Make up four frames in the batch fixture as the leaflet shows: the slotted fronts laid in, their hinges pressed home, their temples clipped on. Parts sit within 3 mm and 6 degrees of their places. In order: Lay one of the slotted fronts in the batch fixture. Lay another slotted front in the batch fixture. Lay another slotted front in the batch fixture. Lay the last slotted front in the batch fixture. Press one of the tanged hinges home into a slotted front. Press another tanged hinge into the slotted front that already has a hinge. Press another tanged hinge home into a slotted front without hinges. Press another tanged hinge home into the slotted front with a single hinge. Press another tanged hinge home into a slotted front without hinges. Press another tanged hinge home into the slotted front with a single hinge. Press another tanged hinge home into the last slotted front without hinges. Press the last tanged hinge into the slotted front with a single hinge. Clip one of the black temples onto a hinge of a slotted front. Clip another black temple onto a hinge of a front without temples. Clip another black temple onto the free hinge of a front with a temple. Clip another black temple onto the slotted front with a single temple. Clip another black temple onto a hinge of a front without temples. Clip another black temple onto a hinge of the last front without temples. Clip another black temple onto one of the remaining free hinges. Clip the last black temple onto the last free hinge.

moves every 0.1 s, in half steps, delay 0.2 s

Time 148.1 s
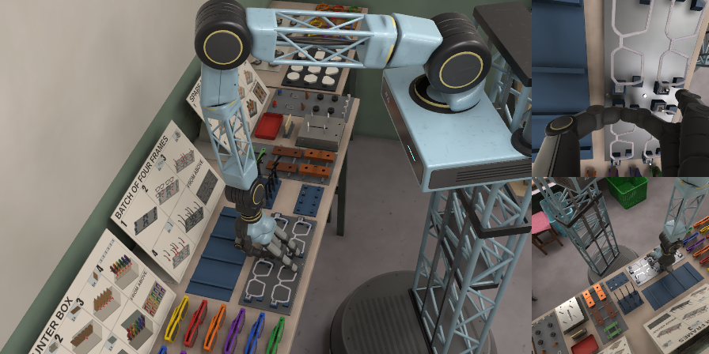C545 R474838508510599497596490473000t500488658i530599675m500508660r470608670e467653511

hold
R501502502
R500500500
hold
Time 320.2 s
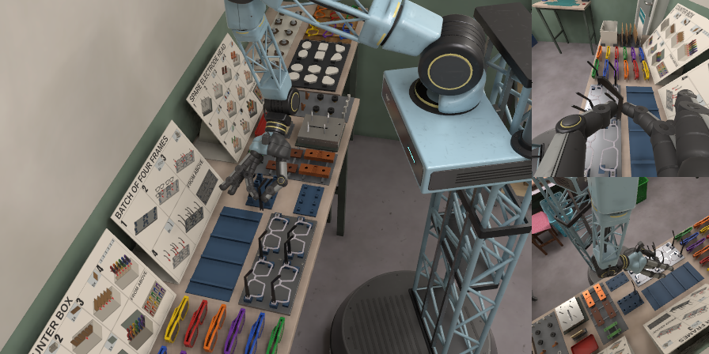C545 R477791525473557422405499532003t500485675i530602674m500511678r470594676e477640556

R497572484
R495566491
R498560494
R500552497
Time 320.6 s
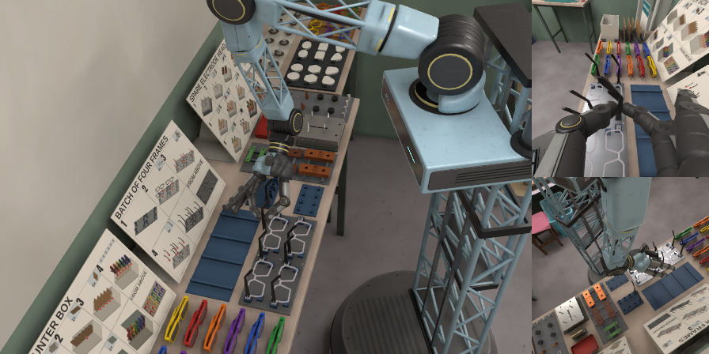C545 R477805519473557422405499532003t500485675i530602674m500511678r470594676e473652555

R502546499
R502538499
R502532499
R502524499
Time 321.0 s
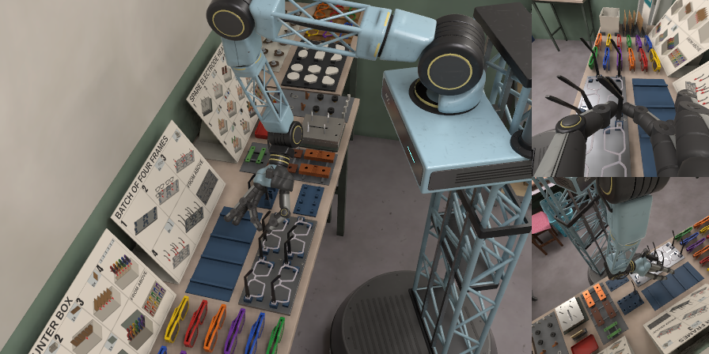C545 R477815518473557422405499532003t500485675i530602674m500511678r470594676e471663557

R500516500
R500508500
R500504500
hold
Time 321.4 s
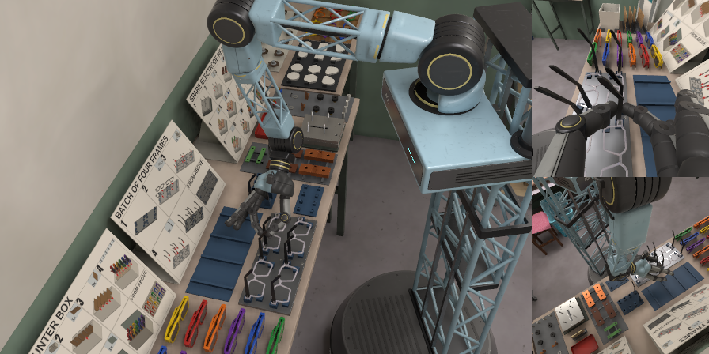C545 R477820518473557422405499532003t500485675i530602674m500511678r470594676e471668557

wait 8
R498500501
R498502501
R497504503
R497504503
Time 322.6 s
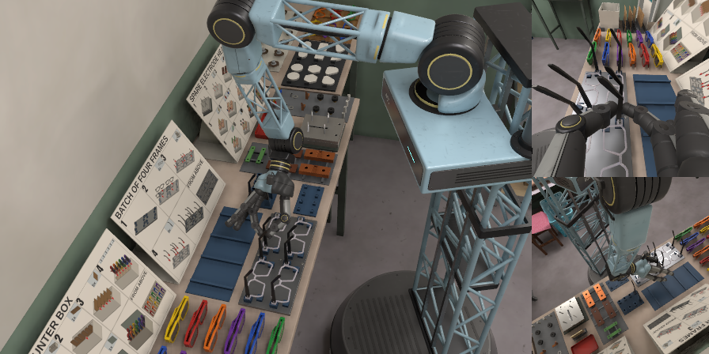C545 R477820518473557422405499532003t500485675i530602674m500511678r470594676e471669557

R497504503
R498504501
hold
hold
